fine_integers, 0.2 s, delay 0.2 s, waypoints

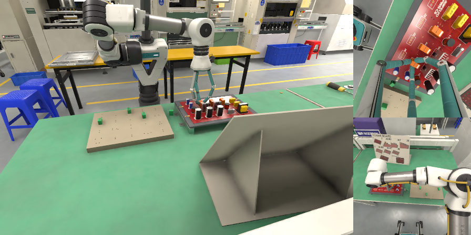R 572 145 38, 5 3 -100, 100 -2 5, 11, tips 0 -9 198, 12 7 199, -11 6 199. Base. Camera 1229 -176 398, -81 26 -53, 30 95 0
57205,14542,3763,22284,21912,965,1087,0,-893,19782,1226,659,19862,-1117,595,19892,0,0,0

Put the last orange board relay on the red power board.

57168,14472,3920,22276,21905,958,0,0,-896,19783,1281,662,19914,-1172,647,19944,0,17,2
